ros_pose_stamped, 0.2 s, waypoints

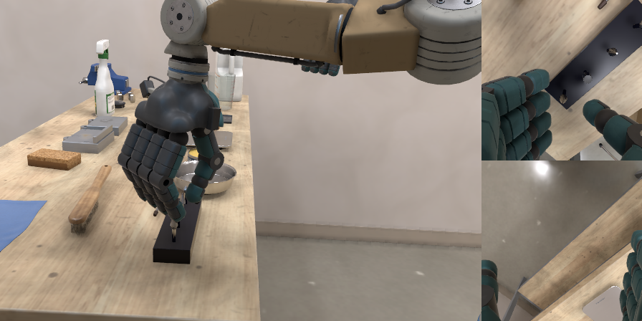R 624 23 276, 0 0 -100, 0 100 0, 156, tips 0 -96 181, 43 93 184, 14 93 184, -14 93 184, -43 93 184. L 480 680 113, 4 9 -100, 0 -100 -9, 40, tips 0 40 181, 43 -25 184, 14 -25 184, -14 -25 184, -43 -25 184. Camera -35 1062 388, 66 -68 -32, -70 -71 6
right_pose: {position: {x: 0.6237, y: 0.0229, z: 0.2757}, orientation: {x: -0.001, y: -1.000, z: 0.001, w: 0.001}}
right_gripper: {position: 0.1564}
right_thumb: {thumb_x: 0.0000, thumb_y: -0.0958, thumb_z: 0.1806}
right_index: {index_x: 0.0427, index_y: 0.0928, index_z: 0.1837}
right_middle: {middle_x: 0.0142, middle_y: 0.0928, middle_z: 0.1837}
right_ring: {ring_x: -0.0142, ring_y: 0.0928, ring_z: 0.1837}
right_little: {little_x: -0.0427, little_y: 0.0928, little_z: 0.1837}
left_pose: {position: {x: 0.4796, y: 0.6801, z: 0.1126}, orientation: {x: -0.999, y: 0.001, z: -0.022, w: 0.043}}
left_gripper: {position: 0.0395}
left_thumb: {thumb_x: 0.0000, thumb_y: 0.0405, thumb_z: 0.1806}
left_index: {index_x: 0.0427, index_y: -0.0249, index_z: 0.1836}
left_middle: {middle_x: 0.0142, middle_y: -0.0249, middle_z: 0.1836}
left_ring: {ring_x: -0.0142, ring_y: -0.0249, ring_z: 0.1836}
left_little: {little_x: -0.0427, little_y: -0.0249, little_z: 0.1836}

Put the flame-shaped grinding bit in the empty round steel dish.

right_pose: {position: {x: 0.6234, y: 0.0228, z: 0.2758}, orientation: {x: -0.001, y: -1.000, z: 0.000, w: 0.001}}
left_pose: {position: {x: 0.4792, y: 0.6807, z: 0.1137}, orientation: {x: -0.999, y: 0.001, z: -0.024, w: 0.047}}
left_gripper: {position: 0.0249}
left_thumb: {thumb_x: 0.0000, thumb_y: 0.0275, thumb_z: 0.1806}
left_index: {index_x: 0.0427, index_y: -0.0218, index_z: 0.1834}
left_middle: {middle_x: 0.0142, middle_y: -0.0218, middle_z: 0.1834}
left_ring: {ring_x: -0.0142, ring_y: -0.0218, ring_z: 0.1834}
left_little: {little_x: -0.0427, little_y: -0.0218, little_z: 0.1834}
